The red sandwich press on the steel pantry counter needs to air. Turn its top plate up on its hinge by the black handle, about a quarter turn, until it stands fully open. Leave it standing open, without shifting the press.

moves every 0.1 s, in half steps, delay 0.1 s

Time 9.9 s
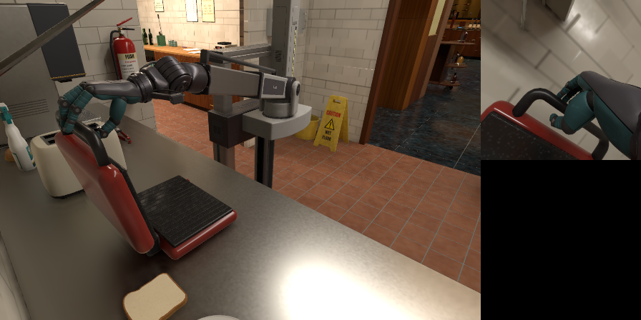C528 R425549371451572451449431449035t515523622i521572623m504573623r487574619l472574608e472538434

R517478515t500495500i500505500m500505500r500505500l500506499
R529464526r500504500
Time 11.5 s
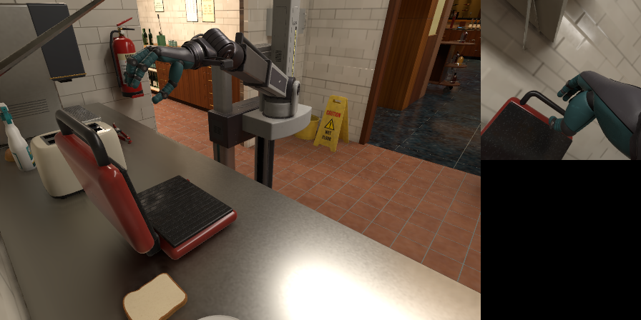C528 R450536397451572451449431449044t515518622i521577623m504578623r487578619l472580607e495528460

hold
hold
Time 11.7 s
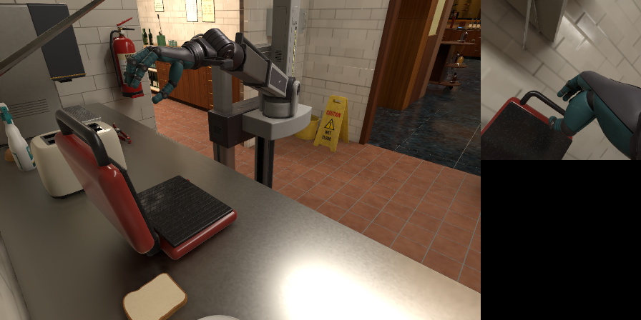C528 R450536397452572451449431449044t515518622i521577623m504578623r487578619l472580607e495528460

hold
hold
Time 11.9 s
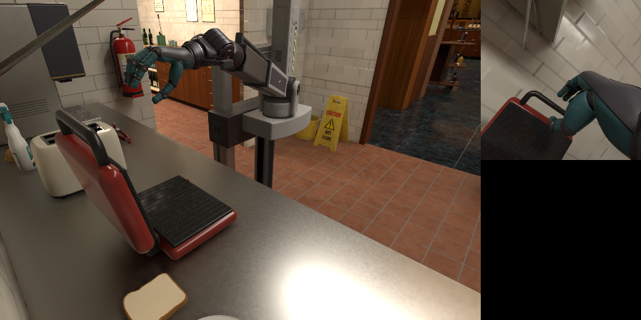C528 R450536397451572451449431449044t515518622i521577623m504578623r487578619l472580607e495528460

done
